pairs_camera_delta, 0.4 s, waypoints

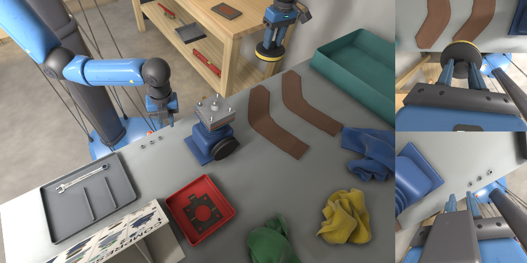R -109 -30 782, 0 57 82, -99 12 -9, 26. L 265 -315 805, 0 57 82, -93 31 -22, 36. Base. Camera 1589, 0 -57 -82

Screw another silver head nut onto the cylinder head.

R: position x=-33 y=+43 z=+65 rotation rx=-0.2 ry=-12.8 rz=-19.0 | L: position x=-1 y=-1 z=-1 rotation rx=-0.1 ry=+0.1 rz=-0.1 grip=-36 | base forward=+0 left=+0 turn_left=+0.0
